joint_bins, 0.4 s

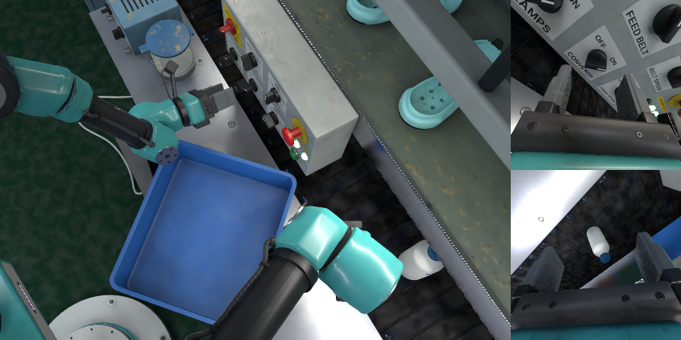R joints -7 31 82 -15 56 51, 705 -272 339, 22 15 -96, 60 75 26, 94. L joints -4 50 106 -4 -56 -153, 785 191 165, 98 -17 -12, -4 -71 70, 59. Camera 510 -289 1117, 21 28 -94, 78 -62 -1

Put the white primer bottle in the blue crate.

143 126 147 141 72 208 255 134 104 161 122 119 130 159
